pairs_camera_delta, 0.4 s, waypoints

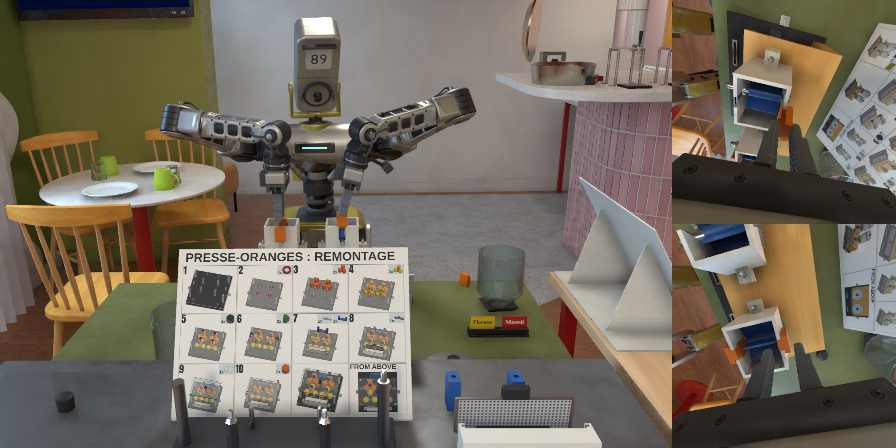R -145 -25 1585, 1 95 31, -3 31 -95, 26. L 18 -36 1578, -24 92 31, -3 32 -95, 14. Base. Camera 762, -2 -95 -31

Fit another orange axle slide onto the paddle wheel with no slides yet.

R: position x=+0 y=+0 z=+0 | L: position x=+0 y=+10 z=+4 grip=-6 | base forward=+0 left=+0 turn_left=+0.0
